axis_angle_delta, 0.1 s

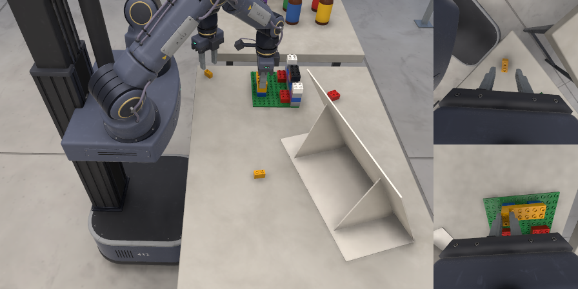R 455 97 63, 0 0 -100, -1 100 0, 14. L 266 213 57, 1 -1 -100, 74 67 0, 42. Base. Camera 328 -894 851, -2 67 -75, 100 3 0

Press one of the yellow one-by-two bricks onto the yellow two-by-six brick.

right position: 0.0 0.0 0.0; gripper: 2.9
left position: 0.0 0.0 0.0; rotation: 0.97 -0.06 0.22 0.1
base: 0.0 0.0 0.0
